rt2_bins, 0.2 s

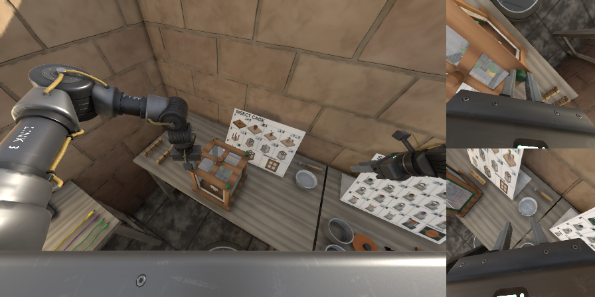R 408 -498 361, 45 21 -87, 42 -91 0, 38. L 474 143 260, 0 0 -100, -1 100 0, 21. Base. Head 0 52. Camera 125 0 830, 62 0 -79, 0 -100 0

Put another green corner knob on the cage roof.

0 128 128 128 128 128 128 168 128 128 128 128 128 128 149 128 128 128 128 128
